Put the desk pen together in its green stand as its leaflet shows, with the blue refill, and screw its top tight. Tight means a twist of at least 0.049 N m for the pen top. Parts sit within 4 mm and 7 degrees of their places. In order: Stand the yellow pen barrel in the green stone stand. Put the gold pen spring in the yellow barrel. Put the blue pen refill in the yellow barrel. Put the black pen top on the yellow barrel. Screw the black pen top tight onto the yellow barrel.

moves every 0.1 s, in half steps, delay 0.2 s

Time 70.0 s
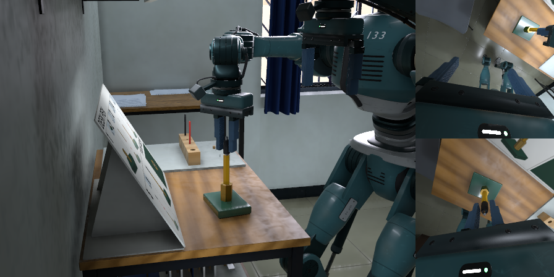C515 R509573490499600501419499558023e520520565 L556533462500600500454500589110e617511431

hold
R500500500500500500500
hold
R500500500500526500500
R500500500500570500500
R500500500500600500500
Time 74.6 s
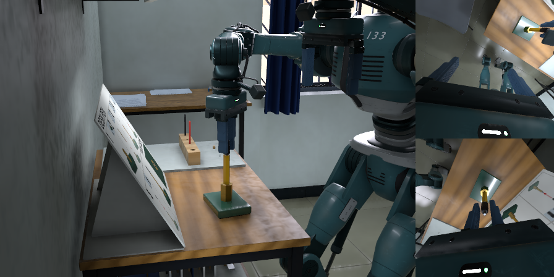C515 R509574490499600500469500405023e520518565 L556533462500600500454500589110e617511431

R500500500500392500500
R500500500500392500500
R500500500500392500500
R500500500501392498500
R500500500501392498500
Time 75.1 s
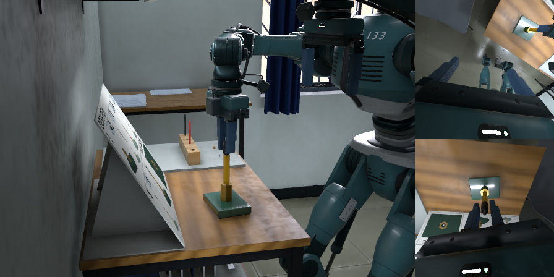C515 R509574490499600500564501423023e520519565 L556533462500600500454500589110e617511431

R500500500500392500500
R500500500500392500500
R499500502500392500500
R500500500500392500500
R500500500500392500500
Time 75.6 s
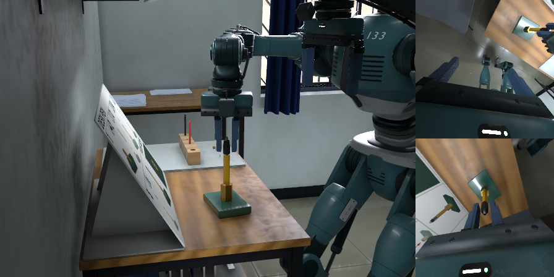C515 R509574490499600501599501513023e520519565 L556533462500600500454500589110e617511431

R500500500501392498500
R500500500501394498500
R500500500500394500500
R500500500500392500500
R500500500500392500500
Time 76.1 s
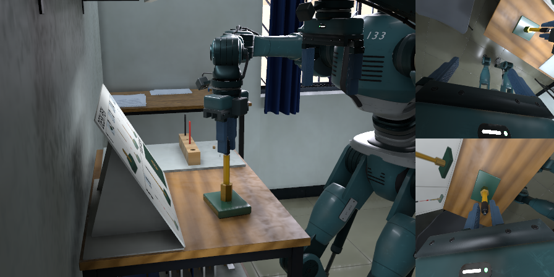C515 R509574490499600501543500590023e520520565 L556533462500600500454500589110e617511431

R500500500501392498500
R500500500501392498500
R500500500500392500500
R500500500500412500500
R500500500500448500500
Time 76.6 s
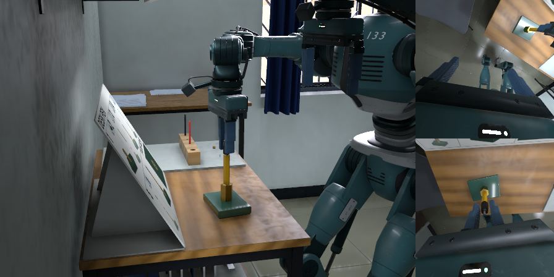C515 R509574490499600500446499584023e520520565 L556533462500600500454500589110e617511431

R500500500500476500500
hold
R500500500
R500500500500500500477
hold
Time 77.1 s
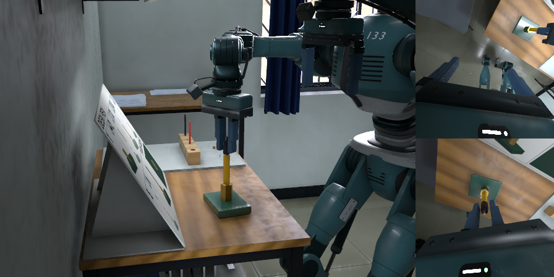C515 R509574491499600500427499568023e520520565 L556533462500600500454500589110e617511431

hold
R500500500
R500500500500508500500
R500500500500548500500
R500500500500588500500
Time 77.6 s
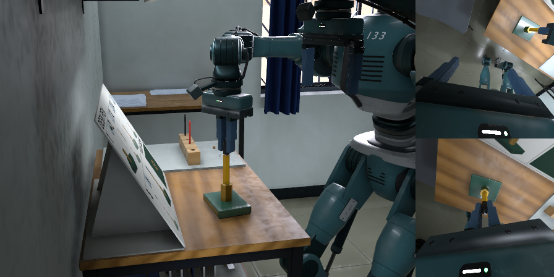C515 R509574490499600500428499570013e520520565 L556533462500600500454500589110e617511431

R500500500500608500500
R500500500500612500500
R500500500500612500500
R500500500500612500500
R500500500500612500500
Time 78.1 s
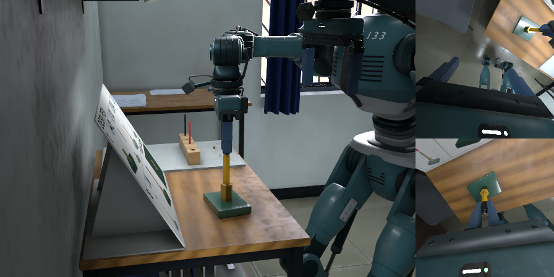C515 R509574490499600501514500599013e520520565 L556533462500600500454500589110e617511431

R500500500499612502500
R500500500499612502500
R500500500500612500500
R500500500500612500500
R500500500502612501500
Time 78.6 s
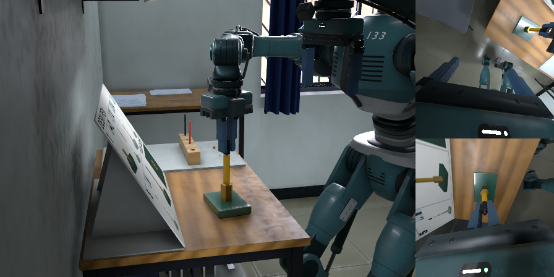C515 R509574490499600500593501538013e520520565 L556533462500600500454500589110e617511431

R500500500500612500500
R500500500500612500500
R499500502500612500500
R500500500502612501500
R500500500502612501500
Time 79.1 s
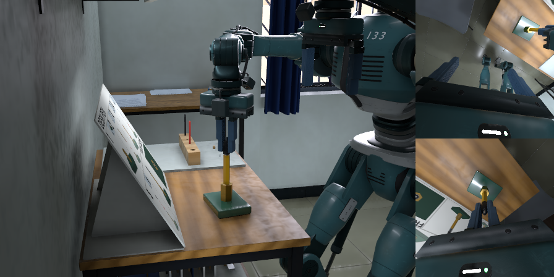C515 R509574490499600500579501439013e520519565 L556533462500600500454500589110e617511431

R500500500502612501500
R499500502500612500500
R500500500500612500500
R500500500500612500500
R500500500502612501500
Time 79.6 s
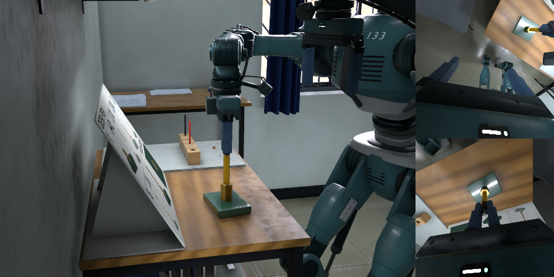C515 R509574490499600500487500401013e520519565 L556533462500600500454500589110e617511431

R500500500500612500500
R500500500500604500500
R500500500500566500500
hold
R500500500500504500500
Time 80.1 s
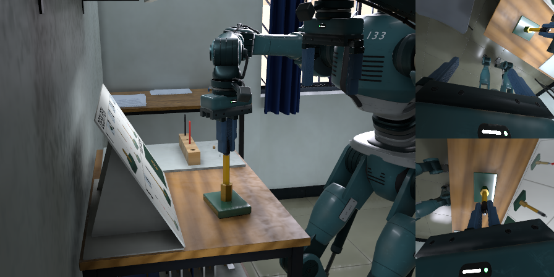C515 R509574490499600500414499449013e520518565 L556533462500600500454500589110e617511431

hold
hold
R500500500500500500514
R500500500500500500510
hold
hold
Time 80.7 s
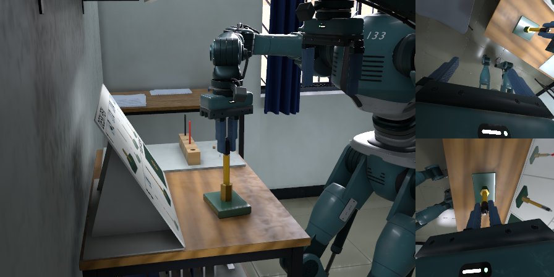C515 R509574490499600500413499451023e520518565 L556533462500600500454500589110e617511431

R500500500500492500500
R500500500500454500500
R500500500500412500500
R500502500500394500500
R500500500500390500500
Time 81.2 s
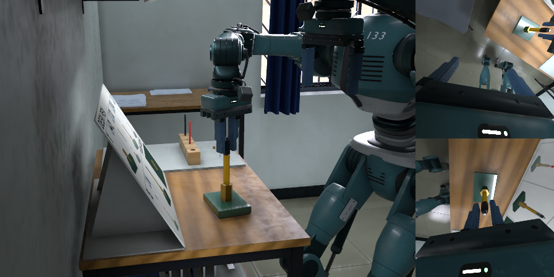C515 R509574490499600500434499425023e520518565 L556533462500600500454500589110e617511431

R500500500500390500500
R500500500500390500500
R500500500500390500500
R500500500500390500500
R500502500500388500500
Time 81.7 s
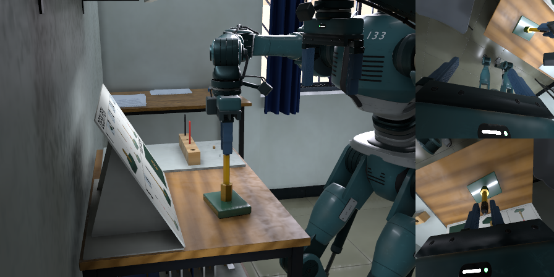C515 R509574490499600500530500405023e520519565 L556533462500600500454500589110e617511431

R500502500500388500500
R500500500500390500500
R500498500500390500500
R500500500500390500500
R500500500500390500500
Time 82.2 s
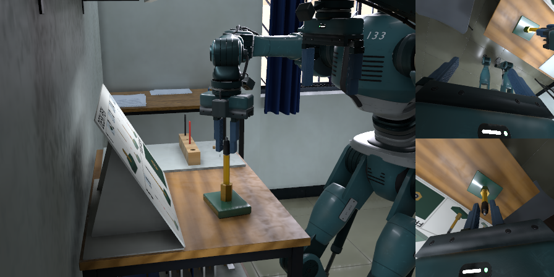C515 R509574490499600500597501477023e520520565 L556533462500600500454500589110e617511431

R500500500500390500500
R500500500500390500500
R500500500500390500500
R500500500500390500500
R500500500500388500500
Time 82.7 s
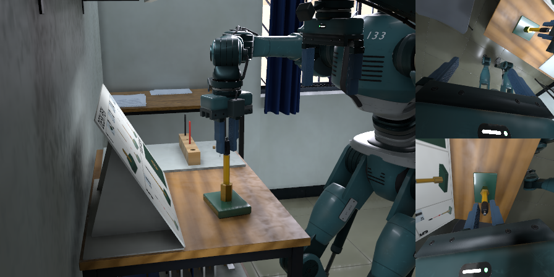C515 R509574490499600500570501571023e520520565 L556533462500600500454500589110e617511431

R500500500503388500500
R500500500503390500500
R500500500500390500500
R500500500498390499500
R500500500500396500500
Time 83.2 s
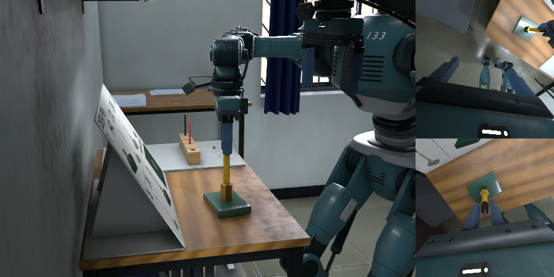C515 R509574490499600501475499597023e520520565 L556533462500600500454500589110e617511431

R500500500500428500500
R500500500500462500500
hold
hold
R500500500500500500500
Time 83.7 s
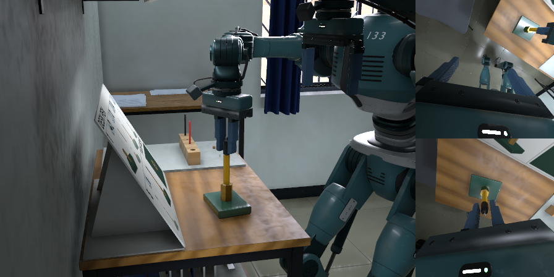C515 R509574490499600500427499568023e520521565 L556533462500600500454500589110e617511431

R500500500500500500477
hold
hold
hold
R500500500500524500500
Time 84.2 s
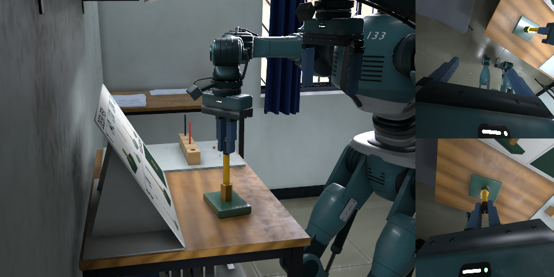C515 R509574490499600500427499568014e520521565 L556533462500600500454500589110e617511431

R500500500500570500500
R500500500500602500500
R500500500500610500500
R500500500500610500500
R500500500500612500500
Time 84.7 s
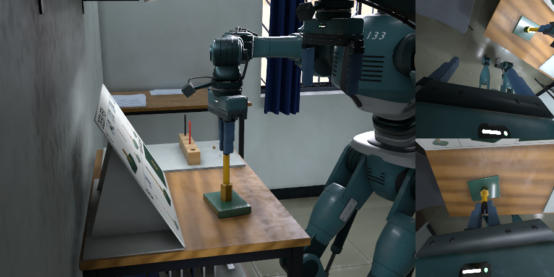C515 R509574490499600500483499598014e520520565 L556533462500600500454500589110e617511431

R500500500500612500500
R500500500500612500500
R500500500499612502500
R500500500499612502500
R500500500500612500500
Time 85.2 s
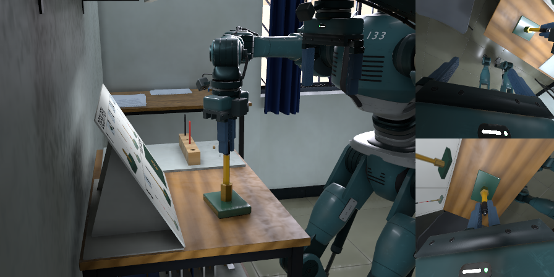C515 R509574490499600501576500565014e520520565 L556533462500600500454500589110e617511431

R500500500500612500500
R500500500500612500500
R500500500499612502500
R500500500502612501500
R500500500502612501500
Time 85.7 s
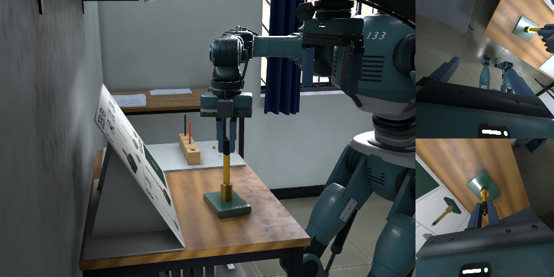C515 R509574490499600500594501466014e520520565 L556533462500600500454500589110e617511431

R500500500500612500500
R499500502499612502500
R500500500500612500500
R500500500502612501500
R500500500502612501500
